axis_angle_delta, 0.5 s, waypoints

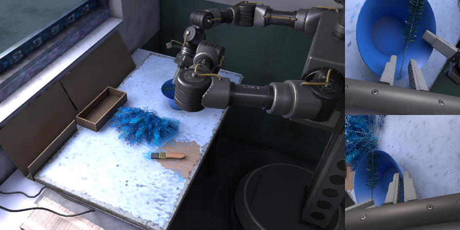R 629 59 66, 16 62 -77, 59 -68 -43, 7. L 540 93 81, 45 -31 -84, 38 -78 50, 24. Camera 150 1142 955, 30 -67 -68, -91 -41 0

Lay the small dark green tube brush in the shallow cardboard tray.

right position: 0.1 0.0 0.0; rotation: -0.24 -0.97 -0.07 0.3; gripper: 0.4
left position: 1.0 0.4 2.2; rotation: -0.18 -0.67 -0.72 0.2; gripper: 0.0
